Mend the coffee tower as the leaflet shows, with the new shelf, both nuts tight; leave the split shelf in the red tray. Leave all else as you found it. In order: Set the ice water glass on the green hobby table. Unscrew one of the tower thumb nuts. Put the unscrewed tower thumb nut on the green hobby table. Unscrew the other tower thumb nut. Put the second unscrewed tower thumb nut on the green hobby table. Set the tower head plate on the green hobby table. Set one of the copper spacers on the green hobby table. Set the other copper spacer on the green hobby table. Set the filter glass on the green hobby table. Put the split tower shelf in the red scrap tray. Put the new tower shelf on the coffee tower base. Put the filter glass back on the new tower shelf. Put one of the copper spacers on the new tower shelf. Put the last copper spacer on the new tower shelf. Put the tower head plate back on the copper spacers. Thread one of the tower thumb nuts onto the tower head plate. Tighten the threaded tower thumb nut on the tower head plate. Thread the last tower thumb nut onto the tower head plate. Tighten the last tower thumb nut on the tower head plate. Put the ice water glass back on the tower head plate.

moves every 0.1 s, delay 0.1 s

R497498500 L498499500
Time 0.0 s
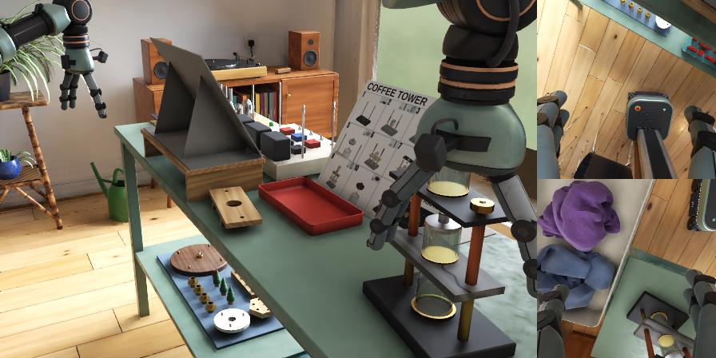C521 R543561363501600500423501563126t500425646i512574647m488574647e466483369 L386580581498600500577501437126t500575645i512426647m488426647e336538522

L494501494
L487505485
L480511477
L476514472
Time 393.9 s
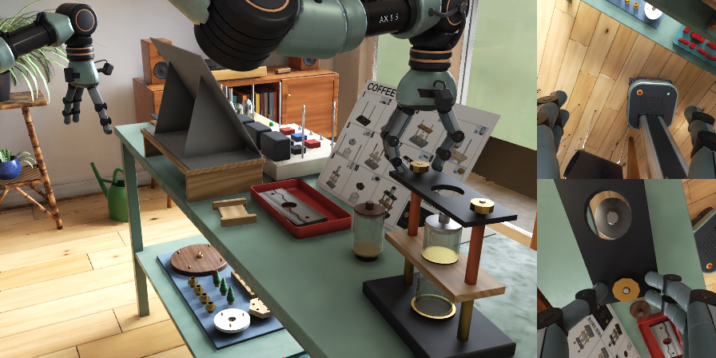C521 R559570453501600501402501480042t500470645i512529646m488529647e494511408 L395584561498600500577501437126t500575645i512426647m488426647e344539502

hold
R498498500500498500500
Rt500504500i500496500m500496500
Rm500495500
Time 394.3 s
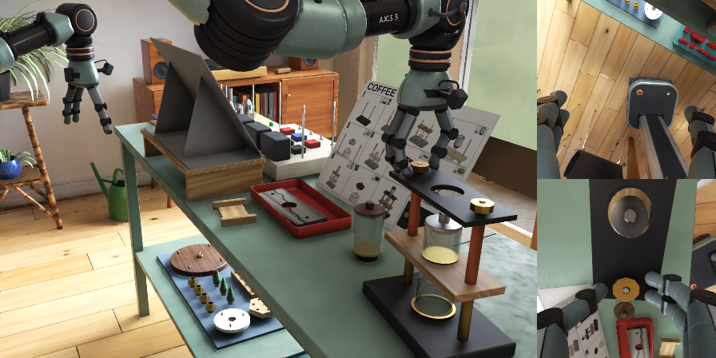C521 R558570453501600501408501460042t500470645i512529646m488529647e494511408 L395584561498600500577502437126t500575645i512426647m488426647e344539502

Rt500504500i500496500m500495500
Rt500504500i500496500m500495500
Rt500504500i500496500m500495500
Rt500504500i500496500m500495500
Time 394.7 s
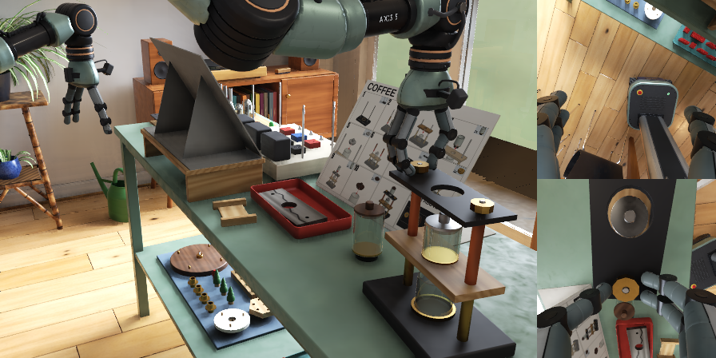C521 R558570453501600501408501460031t500475645i512524646m488523647e494511408 L395584561498600500577502437126t500575645i512426647m488426647e344539502

Rt500504500i500496500m500495500
Rt500499500i500496500m500495500
Ri500496500m500495500
Ri500496500m500499500
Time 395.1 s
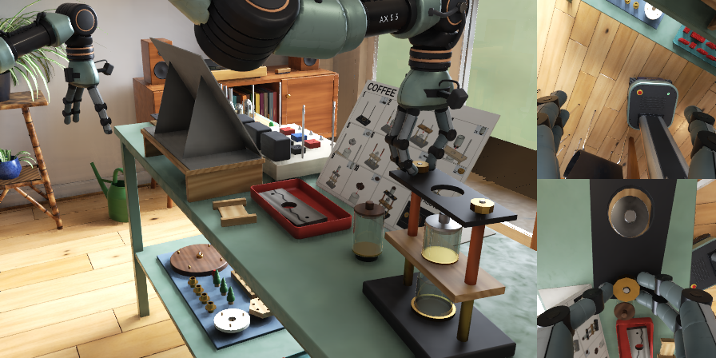C521 R558570453501600501408501461025t500477645i512520646m488517647e494511408 L395584561498600500577501437126t500575645i512426647m488426647e344539502

Rt500508498i500496499m500495498
Rt500514496i500492497m500491496
R499499500500504500500
R499499500500523500500t500514495i500490496m500490496
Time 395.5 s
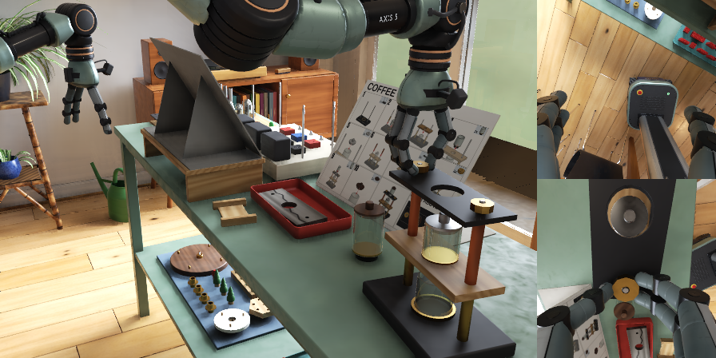C521 R558570453501600501408501461021t500478645i512518646m488516646e494511408 L395584561498600500577502437126t500575645i512426647m488426647e344539502

R499499499500543499500t500514495
R499498499500553499500t500515495i500489496m500489496
R499498499500556500500
R498499499500557500500t500517494i500487496m500488496
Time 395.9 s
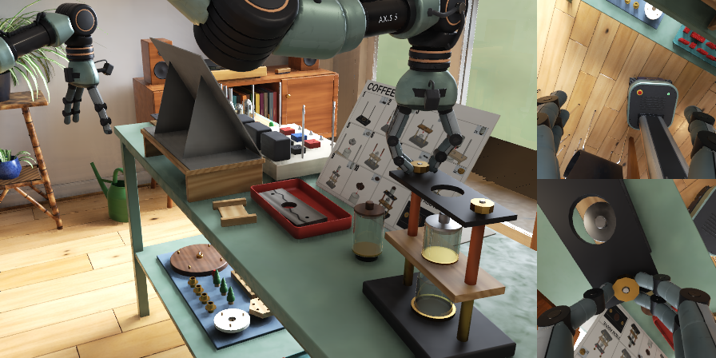C521 R559570454502600501402502521021t500479645i512518646m488515646e494511407 L395584561498600500577501437126t500575645i512426647m488426647e344539502

R498499499500556500500t500519493i500486495m500486495
R497499499500556500500t500521491i500484494m500485494
R497499500500557500500
R497499500500556500500
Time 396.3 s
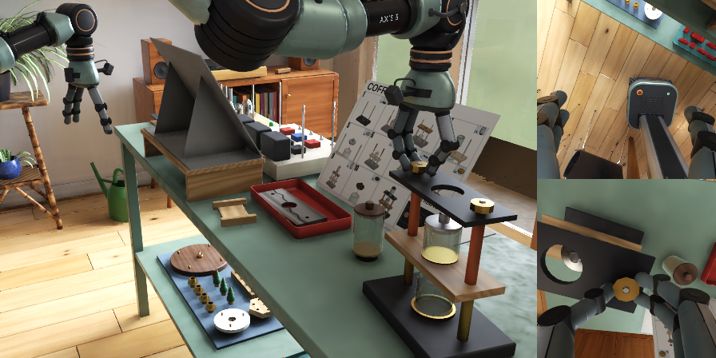C521 R560570454502600499449502586020t500479645i512517646m488515646e494511408 L395584561498600500577502437126t500575645i512426647m488426647e344539502

R496499500500556501500
R496499500500556500500
R496499501500555500500
R496499501501557500500
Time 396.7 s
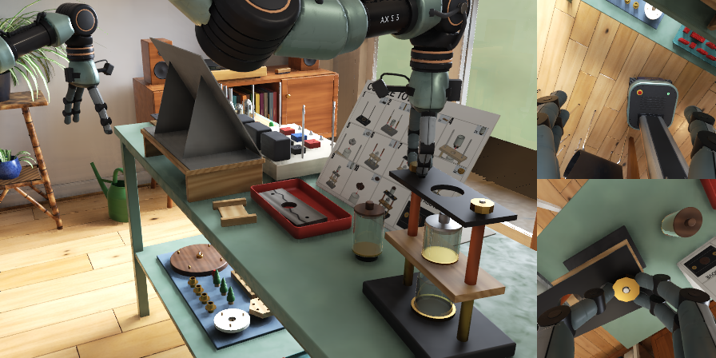C521 R561570453501600498528502596020t500479645i512518646m488514646e494511408 L395584561498600500577502436126t500575645i512426647m488426647e344539502

R496499502501556500500
R496499502501557500500
R496499502500556500500
R497499503500556500500
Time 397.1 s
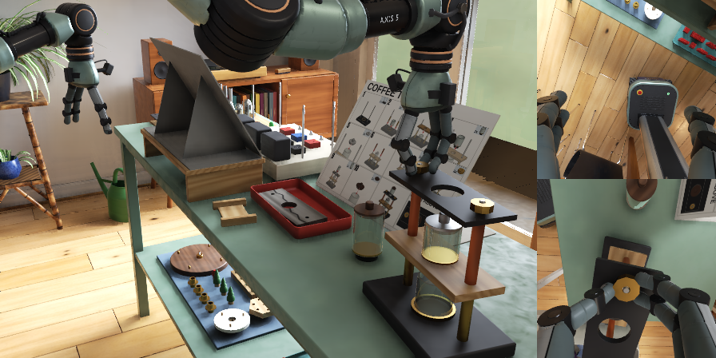C521 R561570452499600498589501546020t500480645i512518646m488514646e494511407 L395584561498600500577502436126t500575645i512426647m488426647e344539502

R497499503500557500500
R498498503501556500500i500484494m500489496
R498499503501555500500
R499498503501557499500
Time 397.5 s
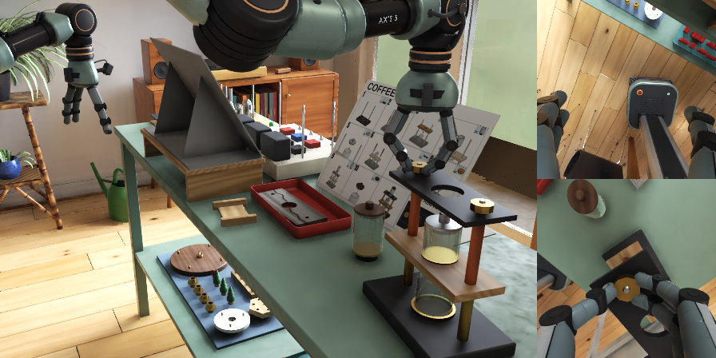C521 R560570451498600499594502467015t500482644i512516646m488512645e494511408 L395584561498600500577502436126t500575645i512426647m488426647e344539502

R499498503500557499500
R500498503500556500500
R501499503501557500500
R501499502501557499500
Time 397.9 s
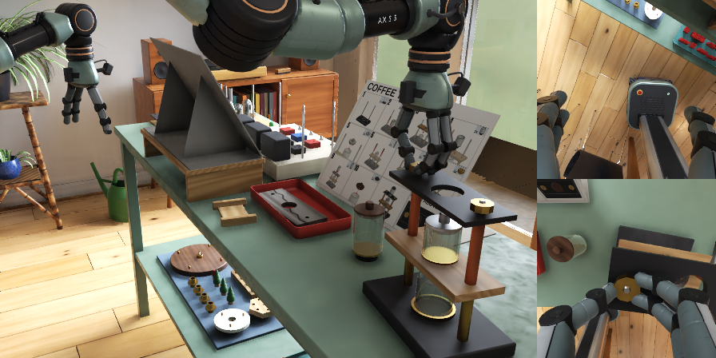C521 R559570451498600500540501408015t500482644i512516646m488512645e494511408 L395584561498600500577501437126t500575645i512426647m488426647e344539502

R501499502500556499500
R501499501500556500500
R501498500501552500500
R501498500501535499500
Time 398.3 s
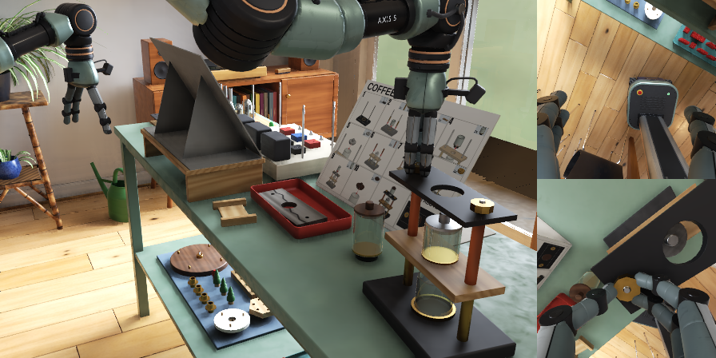C521 R558570452499600501461501408015t500482644i512517646m488512645e494511409 L395584561498600500577501437126t500575645i512426647m488426647e344539502

hold
hold
R500499499500500500500
hold
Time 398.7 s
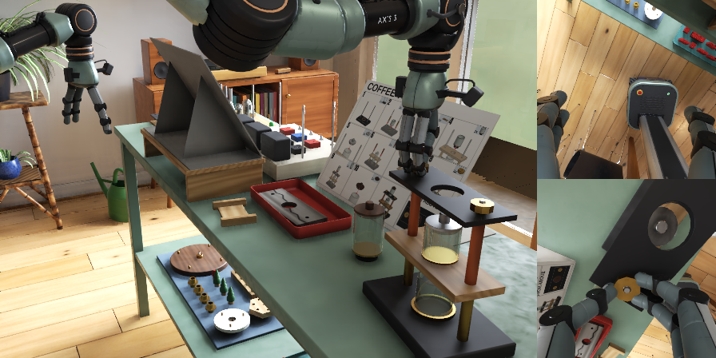C521 R558570453500600502443501418015t500482644i512517646m488512645e494511408 L395584561498600500577501437126t500575645i512426647m488426647e344539502

hold
Rt500514495i500487495m500492497
Rt500505498i500495498m500497499
Rt500499500i500501500m500501500
Rt500498500i500502500m500502500
Rt500497500i500503500m500503500
Rt500496500i500504500m500504500
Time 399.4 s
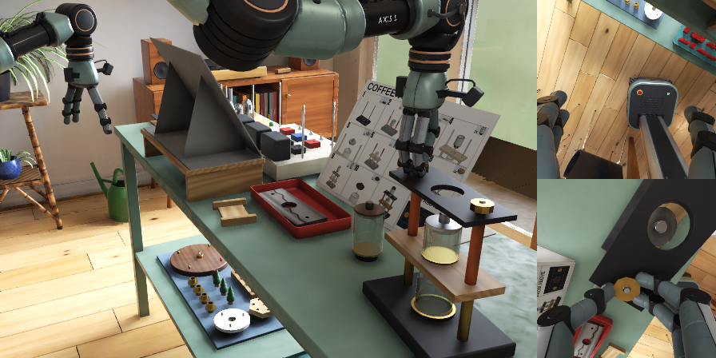C521 R558570453500600502443501418019t500480644i512518646m488514645e494511408 L395584561498600500577501437126t500575645i512426647m488426647e344539502

Rt500489500i500511500m500515500
Rt500487501i500512501m500517501
Rt500488501i500512501m500515501
Rt500491501i500509501m500505501
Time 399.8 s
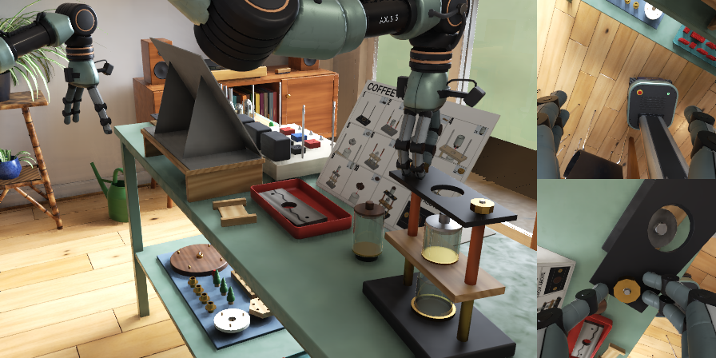C521 R559570452500600502443501418042t500469645i512528646m488528646e494511408 L395584561498600500577501436126t500575645i512426647m488426647e344539502

R498499500500496500500t500499500i500504500
R498499500500477500500t500508499i500495500m500493499
R499499500500457500500t500518496i500486497m500488497
R499499500500446500500t500523494i500481496m500483496
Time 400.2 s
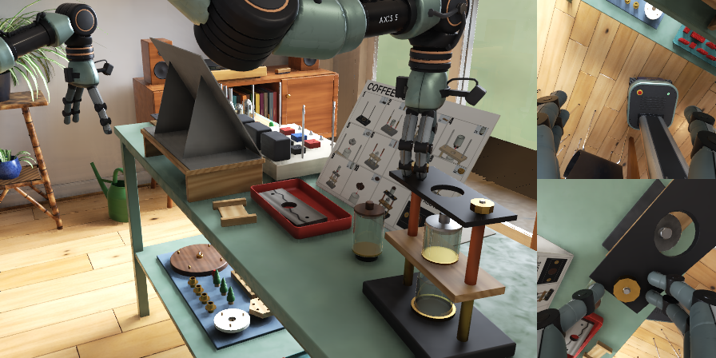C521 R558570452499600501462501407043t500469645i512530646m488528646e494511408 L395584561498600500577501436126t500575645i512426647m488426647e344539502

R498499500500444500500t500497501i500502501m500504501
R498499500501443500500t500490503
R498498499501443500500t500488503i500511502m500511502
R499499499500443499500t500495501i500507501
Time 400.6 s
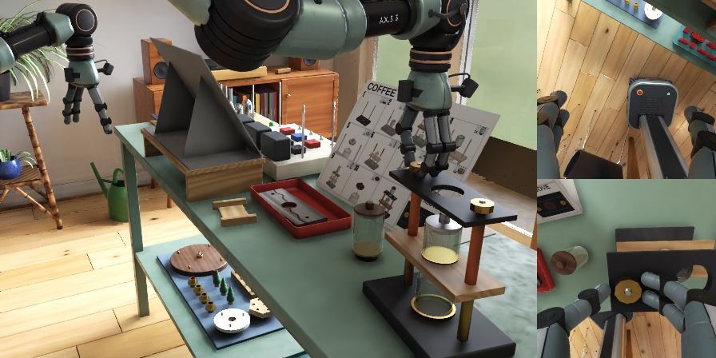C521 R559570452498600501541502409038t500472645i512526646m488526646e494511408 L395584561498600500577501437126t500575645i512426647m488426647e344539502

R499500500500443499500t500499501
R499500501500445500500t500501500i500501500m500500501
R499500500500443501500
R499500499500444501500i500499500m500499500
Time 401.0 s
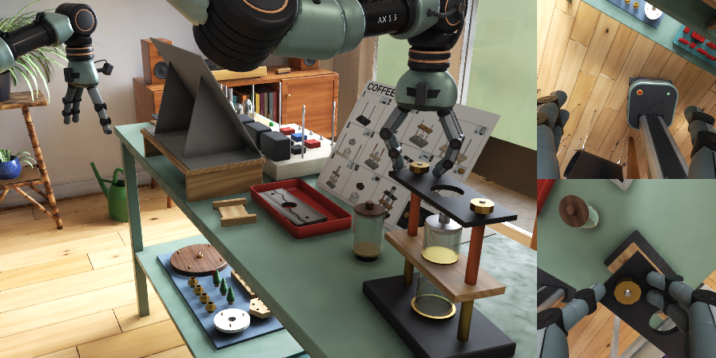C521 R560570452499600499594501467046t500468646i512531646m488530647e494511408 L395584561498600500577501437126t500575645i512426647m488426647e344539502

R498500499501443500500
R498500500500443500500i500498500
R499500500500443500500
R499499500500443500500
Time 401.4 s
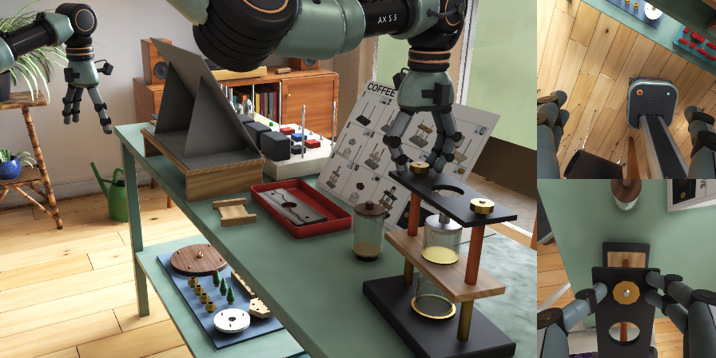C521 R561570453500600499588501547043t500469645i512529646m488529646e494511408 L395584561498600500577501437126t500575645i512426647m488426647e344539502

R499499500500445500500
R499499499500443500500
R499499499500443500500
R499499499500443500500i500501500
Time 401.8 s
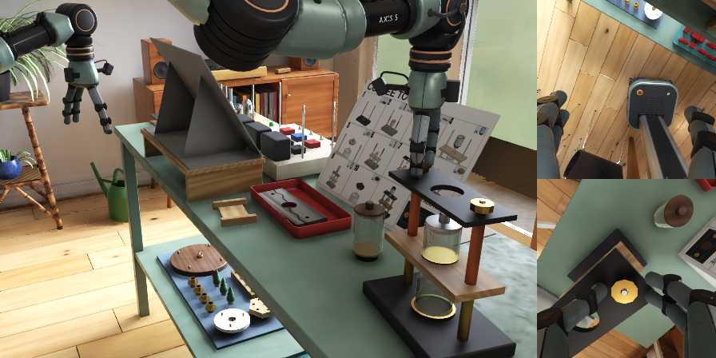C521 R561570454500600499527501596042t500470645i512529646m488529646e494511408 L395584561498600500577501436126t500575645i512426647m488426647e344539502

R498499500500443500500
R498499501500443500500
R498499500500444499500
R499499500500444499500
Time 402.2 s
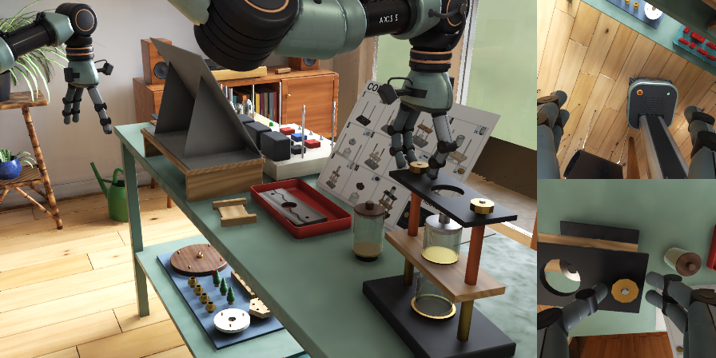C521 R560570454501600499448501585043t500470645i512529646m488529646e494511408 L395584561498600500577501436126t500575645i512426647m488426647e344539502

R500499499500443500500
R499499499500444500500i500499500
R498499500500444500500
R498499500500444500500
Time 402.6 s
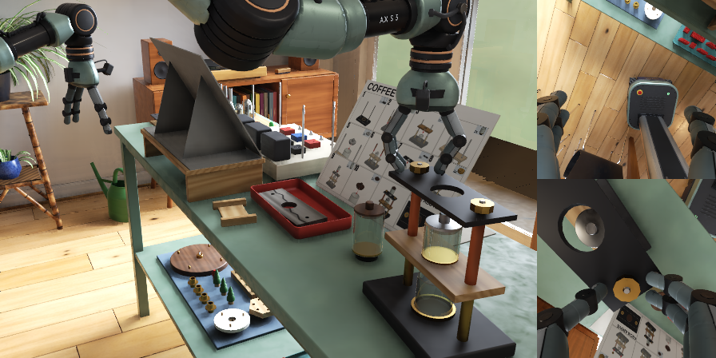C521 R559570454502600501402501519043t500470645i512530646m488529647e494511408 L395584561498600500577501437126t500575645i512426647m488426647e344539502

R498499501500448500500
R498499501500467500500
R498499500500488500500
hold
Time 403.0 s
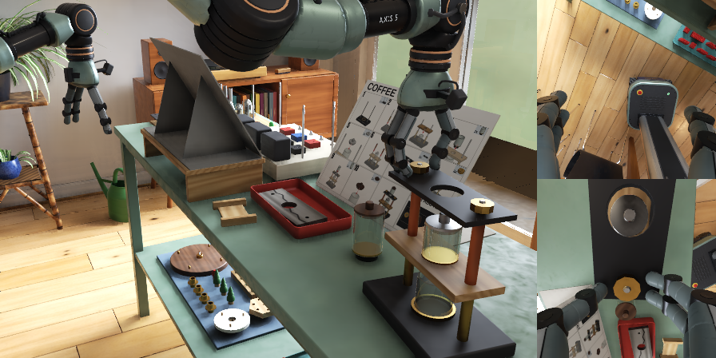C521 R558570453501600501408501461043t500470645i512529646m488529646e494511408 L395584561498600500577501436126t500575645i512426647m488426647e344539502

R499499500
R499499500
hold
R499499499t500507498i500495499m500495499
R499499498t500515496i500489498m500489498
Rt500522493i500484496m500483496
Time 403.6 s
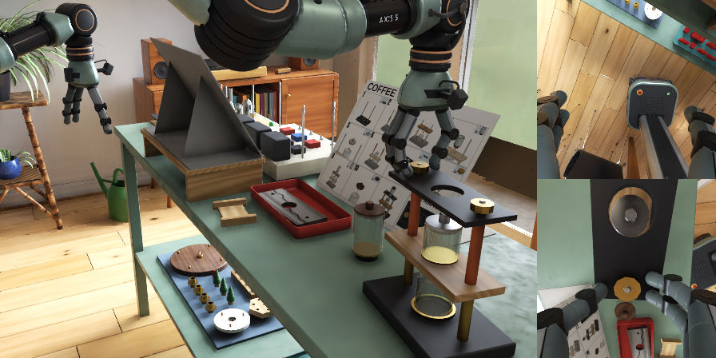C521 R559570453501600501408501461041t500471645i512529646m488529646e494511408 L395584561498600500577501437126t500575645i512426647m488426647e344539502

Rt500518494i500485496m500484496
Rt500517495i500488497m500487497
R497497499500503499500i500488497
R497498499500522499500t500517494i500488497
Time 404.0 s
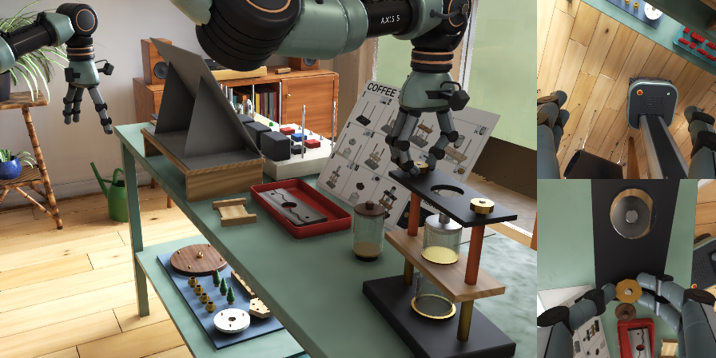C521 R559570453501600501408501461021t500481643i512519644m488519645e494511408 L395584561498600500577502437126t500575645i512426647m488426647e344539502

R497498499500543500500t500518493i500487496m500487496
R497498500500554500500
R497499500500557500500
R497499500500558500500
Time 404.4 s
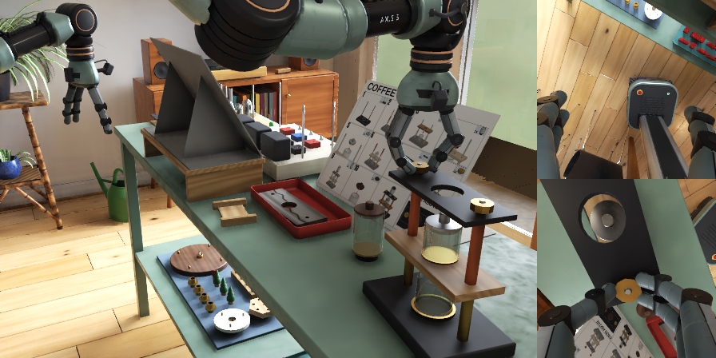C521 R559570453502600501401502510020t500481644i512518645m488518645e494511408 L395584561498600500577502437126t500575645i512426647m488426647e344539502

R497498500500557500500
R497498500500556500500
R497499501500556500500
R497499501501557500500
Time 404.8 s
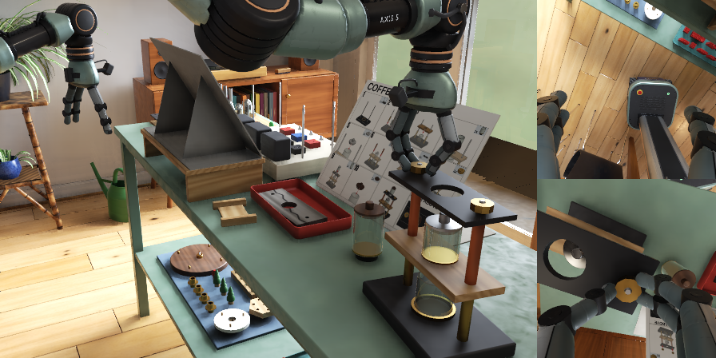C521 R560570453502600499440502580020t500481644i512518645m488518645e494511408 L395584561498600500577502436126t500575645i512426647m488426647e344539502

R497498501501557500500
R498499501500556500500
R498499501500556500500
R498499501500556500500
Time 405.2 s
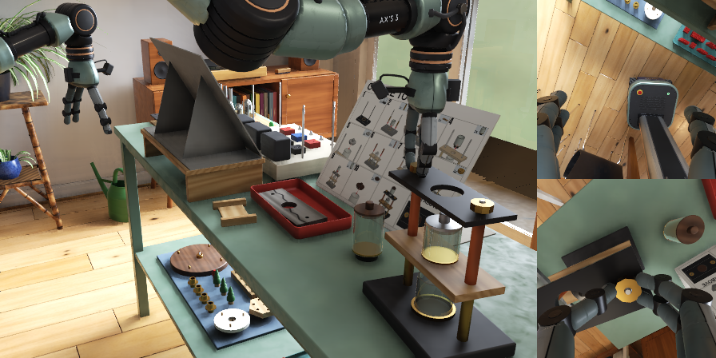C521 R561570453500600498518502598020t500481644i512518645m488518645e494511408 L395584561498600500577502436126t500575645i512426647m488426647e344539502

R499499501500556500500
R499499501500556500500
R499499501500557499500
R500499501500556499500
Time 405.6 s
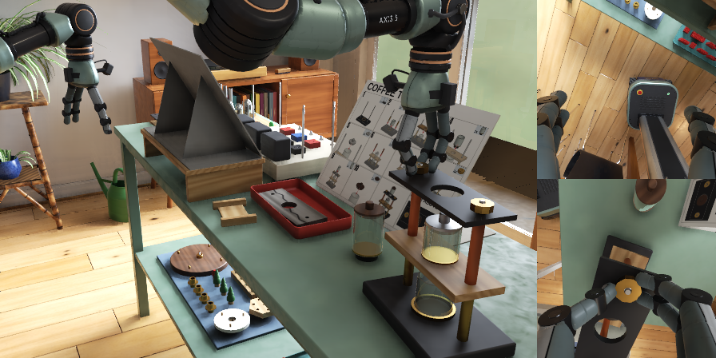C521 R561570452499600498584502554020t500481644i512518645m488518645e494511408 L395584561498600500577501437126t500575645i512426647m488426647e344539502

R500499501500552499500
R500499501500534500500
hold
Rt500519492i500489497
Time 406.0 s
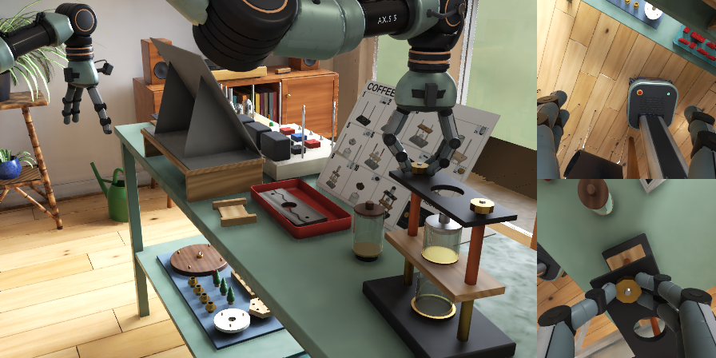C521 R560570452498600499599502489020t500481644i512517645m488518645e494511408 L395584561498600500577501437126t500575645i512426647m488426647e344539502

hold
R500498499500504499500
R500499499500523499500
R500499500500539500500
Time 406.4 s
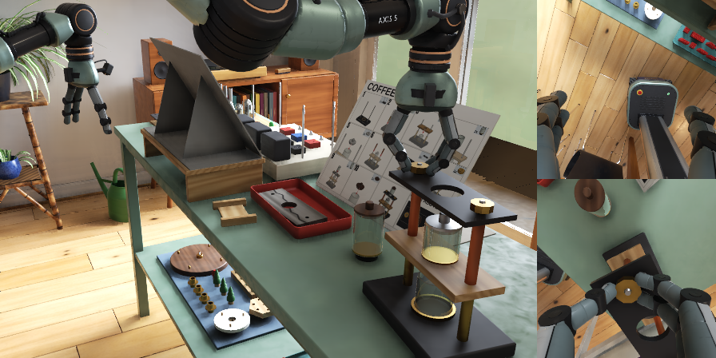C521 R560570452498600499599502484019t500481644i512517645m488518645e494511408 L395584561498600500577501437126t500575645i512426647m488426647e344539502

R500499499500531500500
R500499499500513500500
hold
hold
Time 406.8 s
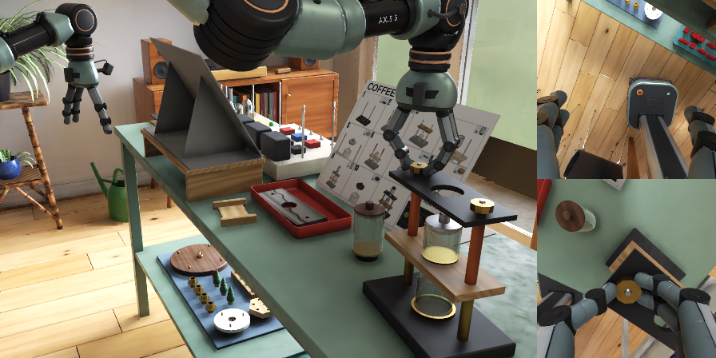C521 R560570452498600500586502449019t500481644i512517645m488518646e494511408 L395584561498600500577501437126t500575645i512426647m488426647e344539502

R500499499500523499500
R500499498500542499500
R500499498500533500500
R499499498500513500500
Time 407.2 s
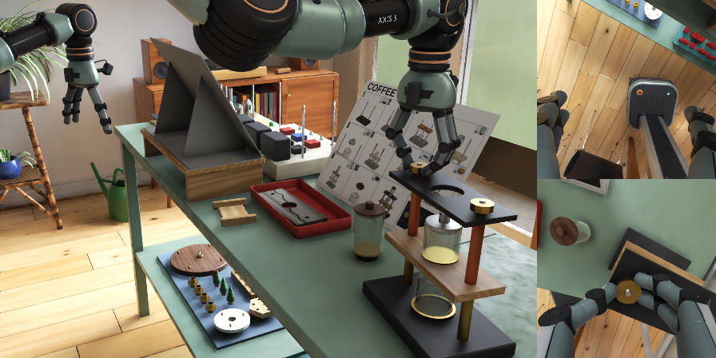C521 R560570452499600501567501425019t500481644i512516645m488519646e494511408 L395584561498600500577501437126t500575645i512426647m488426647e344539502

Rt500518493i500489496m500486495
R499499498500500500500
hold
hold
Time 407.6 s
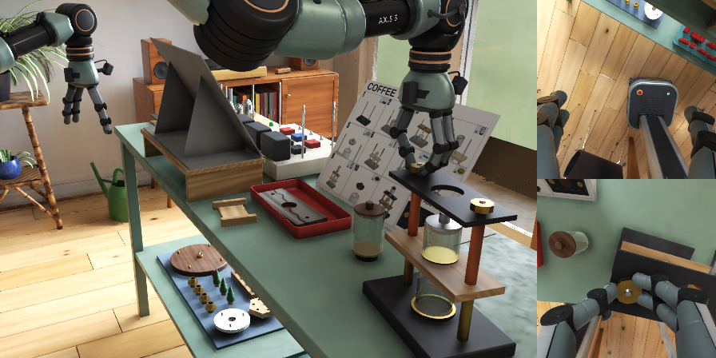C521 R560570452498600501558502419016t500483644i512514645m488517645e494511408 L395584561498600500577501437126t500575645i512426647m488426647e344539502

Rt500514494i500492497m500489496
Rt500505498i500497499m500496499
Rt500499500i500501500m500501500
R499499498t500498500i500502500m500502500
Rt500497500i500504500m500503500
Rt500493500i500509500m500507500
Rt500490501i500511501m500509501
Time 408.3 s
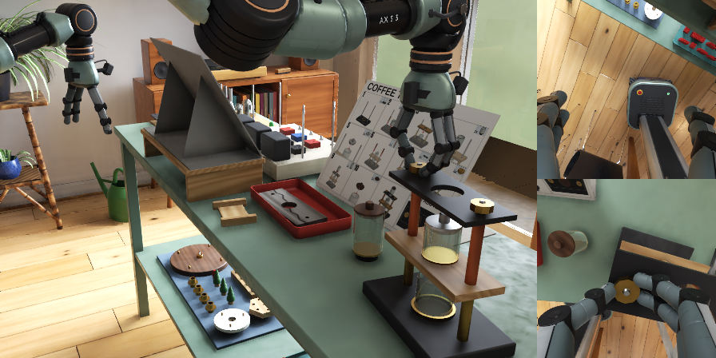C521 R560570451498600501558502419021t500480644i512516645m488519646e494511408 L395584561498600500577501436126t500575645i512426647m488426647e344539502

hold
Ri500506501m500505501
Rm500504501
R499499500500498500500i500502501
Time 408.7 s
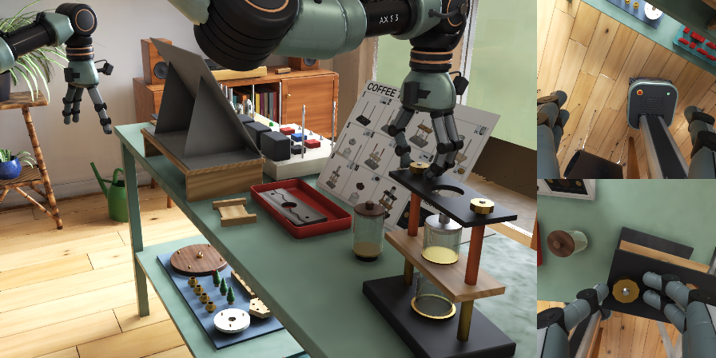C521 R560570451498600501558501419039t500471645i512527646m488527646e494511408 L395584561498600500577501436126t500575645i512426647m488426647e344539502

R499499500500485500500
R498499501500470500500
R498499501501462500500
R499498500501461500500
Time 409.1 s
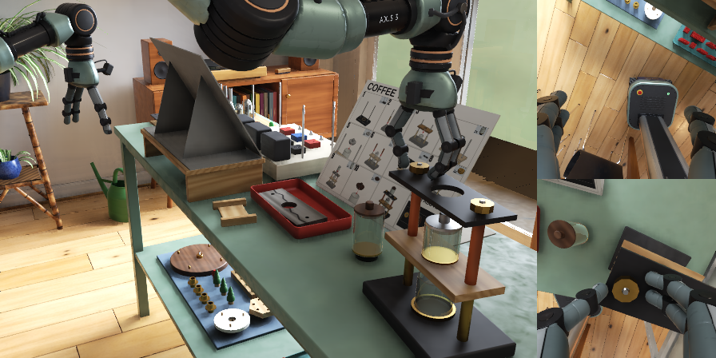C521 R560570451498600500574501432042t500470645i512529647m488529647e494511408 L395584561498600500577501436126t500575645i512426647m488426647e344539502

R499498500500461500500
R499498500500464500500
R498498500500478500500
hold
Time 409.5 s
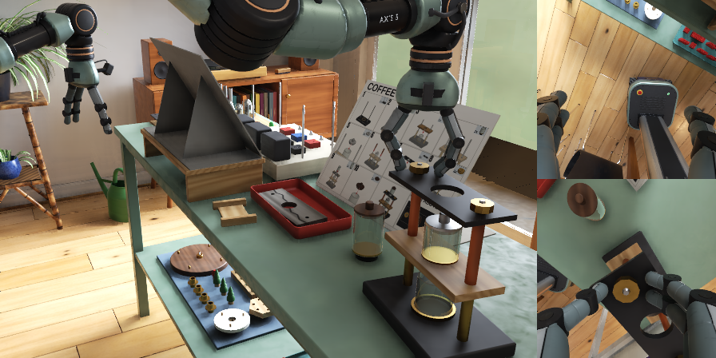C521 R561570452498600499598502481042t500470645i512529647m488530647e494511408 L395584561498600500577502437126t500575645i512426647m488426647e344539502

R498498500500499500500
hold
Rt500504500i500495500m500495500
Rt500505500
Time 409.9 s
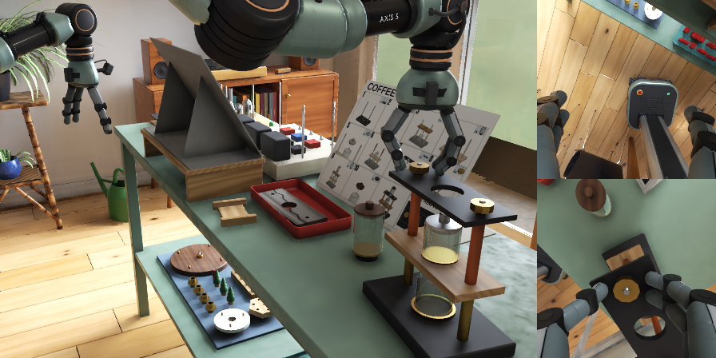C521 R561570452498600499599502489042t500470645i512529647m488529647e494511408 L395584561498600500577501437126t500575645i512426647m488426647e344539502

Rt500505500i500495500m500494500
Rt500505500i500495500m500494500
Rt500505500i500495500m500494500
Rt500505500i500495500m500494500
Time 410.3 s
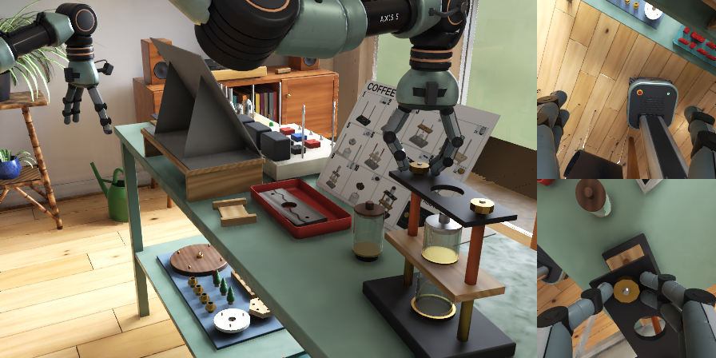C521 R561570452498600499599502488029t500477645i512522647m488522647e494511408 L395584561498600500577501437126t500575645i512426647m488426647e344539502

Rt500499500i500495500m500494500
Rt500499500i500495500m500494500
Ri500495500m500499500
Ri500494500m500500499
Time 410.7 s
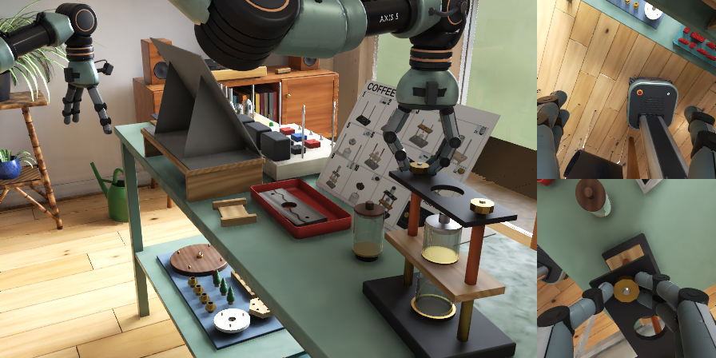C521 R561570452498600499599502488024t500477646i512517647m488518648e494511408 L395584561498600500577502437126t500575645i512426647m488426647e344539502

Rt500505499i500497499m500494498
Rt500513496i500492497m500488496
Rt500517494i500489495m500486495
R498499500500502500500t500515494
R498498500500514500500t500515494i500488495m500486495
R498498499500525500500
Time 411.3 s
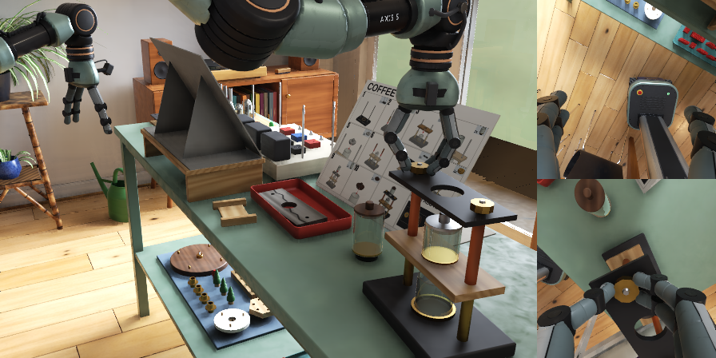C521 R561570452498600499599502485020t500479645i512515647m488517647e494511408 L395584561498600500577501437126t500575645i512426647m488426647e344539502

R498498499500520499500t500516494
Rt500518493i500487495m500484494
R498498499500502500500t500520492i500486494m500482493
Rt500521491i500485494m500481493
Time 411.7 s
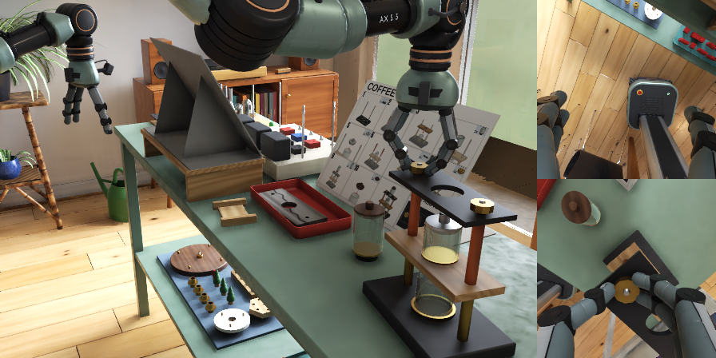C521 R560570452499600500593501464019t500479645i512514646m488517647e494511408 L395584561498600500577501437126t500575645i512426647m488426647e344539502

hold
R498498499500503500500
R498498499500515500500
R498498499500526500500
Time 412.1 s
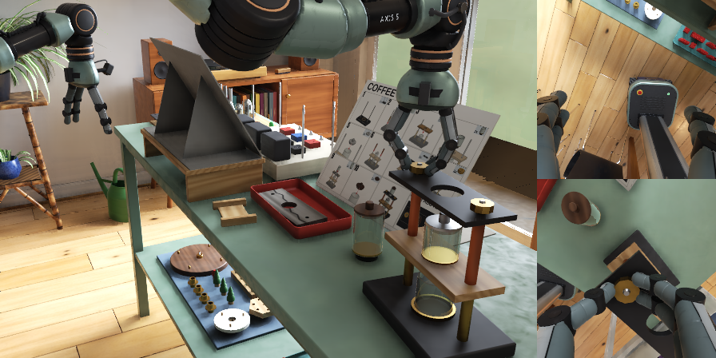C521 R560570452498600500592502461019t500479645i512514646m488517647e494511408 L395584561498600500577502437126t500575645i512426647m488426647e344539502

R498498499500521500500
hold
hold
R497498498500501500500i500489495m500479492
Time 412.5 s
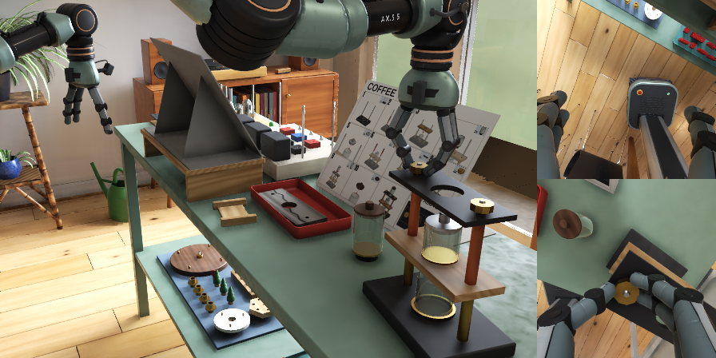C521 R561570452498600500581502441018t500480645i512512646m488518647e494511408 L395584561498600500577502437126t500575645i512426647m488426647e344539502

R497498498500503500500
R497498498500515500500
R497499498500526500500
R496499498499521500500
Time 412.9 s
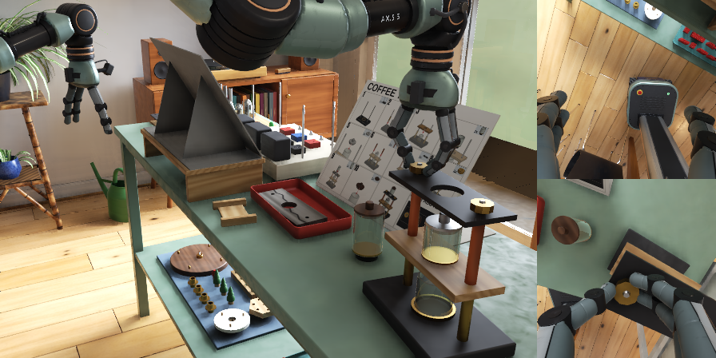C521 R561570452498600501572502430016t500481644i512510645m488517647e494511408 L395584561498600500577502437126t500575645i512426647m488426647e344539502

Rm500479491
R496498498500502500500
hold
hold
